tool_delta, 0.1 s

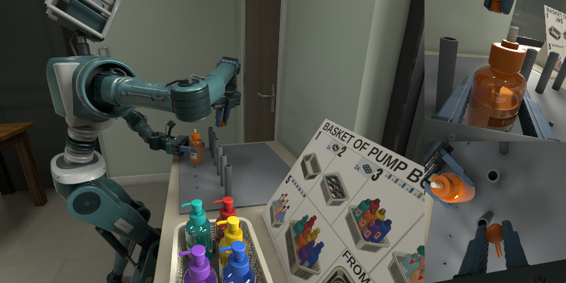R 25 242 879, -14 97 22, 84 0 55, 19. L -70 346 901, 91 0 -41, -41 0 -91, 53. Base. Camera 1241, -1 34 94, 100 4 0

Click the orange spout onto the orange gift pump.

R507496497495500517481 L500500500500500500491
